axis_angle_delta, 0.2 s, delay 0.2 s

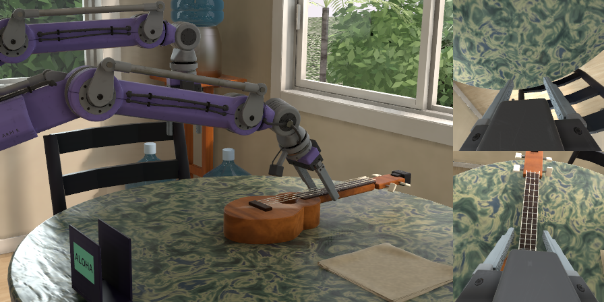R 815 -298 60, 59 1 -81, 1 -100 0, 62. L 648 46 165, 0 0 -100, -96 28 0, 66. Camera -266 -1413 534, 57 79 -24, 81 -58 1

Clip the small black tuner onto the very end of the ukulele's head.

right position: -3.1 0.0 5.2; rotation: 0.17 0.82 -0.55 0.1
left position: 0.0 0.0 0.0
